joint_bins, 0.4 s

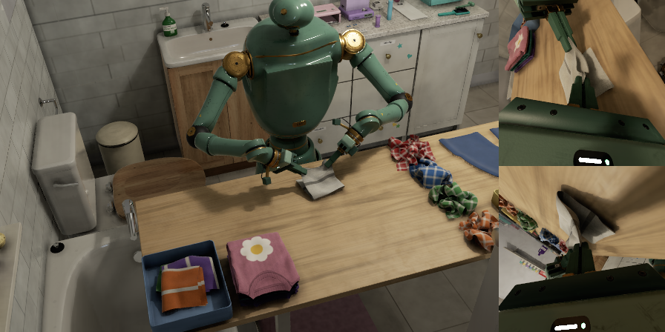R joints 52 43 -42 103 116 -78 98, 517 -115 69, 8 79 -61, -60 -45 -66, 3. L joints 56 31 -54 108 89 -64 -58, 507 -13 68, 19 -79 -58, -67 33 -66, 3. Torso joints 236. Base. Camera 1886 -603 1243, -77 17 -62, 26 96 -7

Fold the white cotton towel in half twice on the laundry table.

138 125 123 109 155 124 154 9 123 128 137 119 148 140 142 9 128 128 128 128
